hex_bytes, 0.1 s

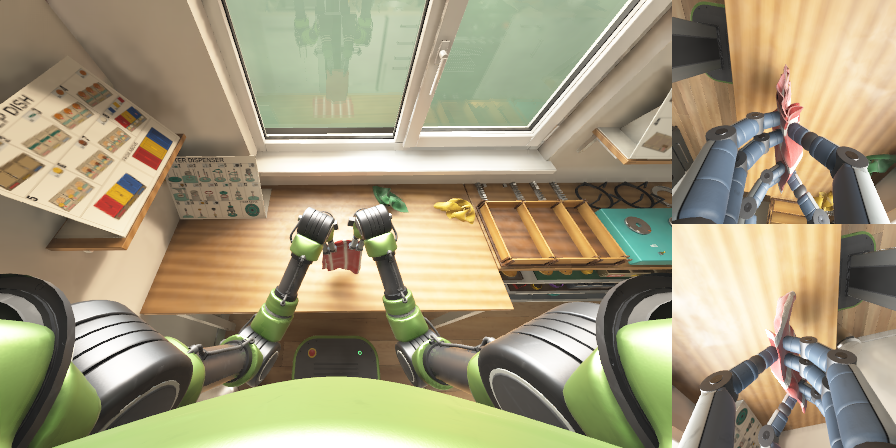R 64 694 354, -15 99 -6, -10 -8 -99, 3, tips 0 -14 144, 12 6 145, -12 6 147. L -18 697 344, 16 99 -6, -5 7 100, 2, tips 0 12 142, 12 -10 144, -12 -5 147. Base. Head 0 58. Camera 1708, 0 85 53, 100 0 0

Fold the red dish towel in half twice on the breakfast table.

800800800800800800FFC800800800800800800800800800800800800800800800FFF800800800800800800800800800800800800800800
